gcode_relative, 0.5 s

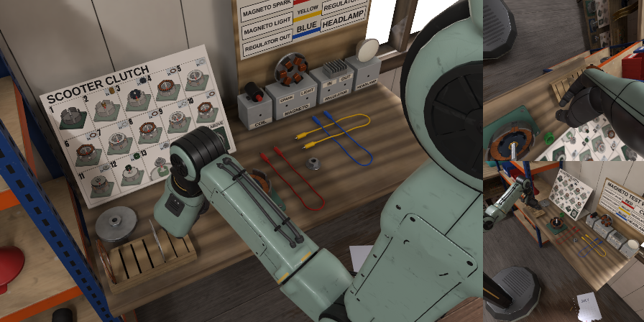R 537 -4 136, 42 -52 -74, 3 83 -56, 1, tips 19 42 148, 22 71 150, 8 53 89, -13 48 79. Camera 29 248 856, 56 -41 -72, -64 -76 -6

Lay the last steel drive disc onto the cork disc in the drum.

G91 G1 X7.2 Y57.7 Z14.5 A17.6 B1.0 C-6.8 S1.0
